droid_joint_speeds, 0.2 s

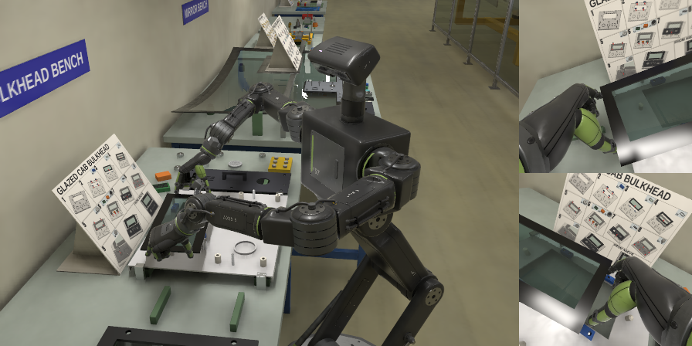R joints 75 97 -85 136 52 -53 85, 389 -339 109, 14 31 -94, 90 -43 -1, 64, tips 15 -10 124, 15 96 126, 7 43 74, -10 41 66, -21 40 59. L joints 91 22 -98 86 77 -43 51, 551 -51 109, -14 -30 -94, -90 43 0, 67, tips 8 8 123, 15 -105 124, 6 -43 74, -10 -40 66, -22 -39 60. Torso joints 429. Base. Camera 802 1006 846, -40 -81 -43, -89 45 -1

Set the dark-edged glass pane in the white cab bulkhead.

[0.00, 0.00, 0.00, 0.00, 0.00, 0.01, 0.00, 0.36, 0.000, 0.000, 0.000, 0.000, 0.000, 0.000, 0.000, 0.000, 0.000, 0.000, 0.000, 0.000, 0.000, 0.000, 0.000, 0.00, 0.00, 0.00, 0.00, 0.00, 0.00, 0.00, 0.31, 0.000, 0.000, 0.000, -0.001, 0.006, -0.001, 0.000, 0.000, 0.000, 0.000, 0.000, 0.000, 0.000, 0.000, 0.000, 0.000, 0.000, 0.000, -0.02]
